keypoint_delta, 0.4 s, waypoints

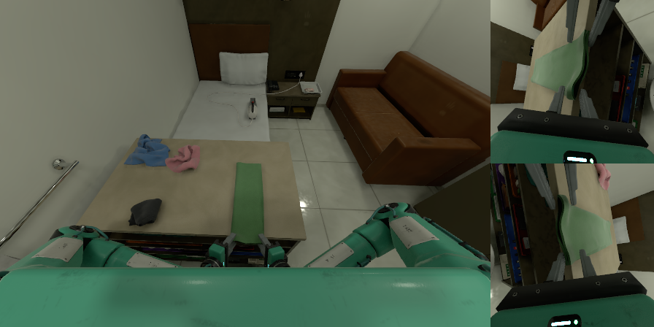R 63 682 177, -34 52 78, 2 -83 56, 30. L -49 682 180, 41 52 75, -2 83 -56, 30. Base. Head 0 50. Camera 1506, 0 77 64, 100 0 0

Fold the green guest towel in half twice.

R500497501500496503499503498 L501497500500494505500505497 B500500500
